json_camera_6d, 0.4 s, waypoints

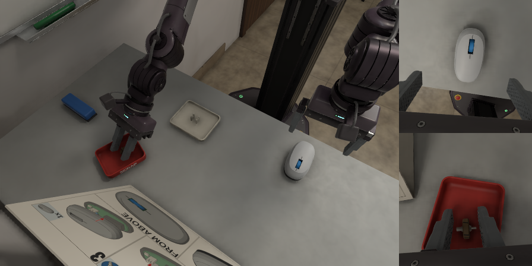R -204 46 642, -42 83 36, -77 -54 35, 31. L 264 10 545, 1 53 85, -87 -41 27, 110. Camera 595, -1 -53 -85
{"right": {"position": [-0.204, 0.046, 0.642], "rotation": [-0.488, 0.131, -0.863, -0.766, -0.538, 0.351], "gripper": 0.031}, "left": {"position": [0.264, 0.010, 0.545], "rotation": [-0.496, 0.739, -0.455, -0.868, -0.415, 0.273], "gripper": 0.110}}

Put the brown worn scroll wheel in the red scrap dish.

{"right": {"position": [-0.205, 0.046, 0.641], "rotation": [-0.487, 0.130, -0.863, -0.766, -0.538, 0.352], "gripper": 0.031}, "left": {"position": [0.264, 0.010, 0.545], "rotation": [-0.495, 0.740, -0.456, -0.869, -0.413, 0.272], "gripper": 0.110}}
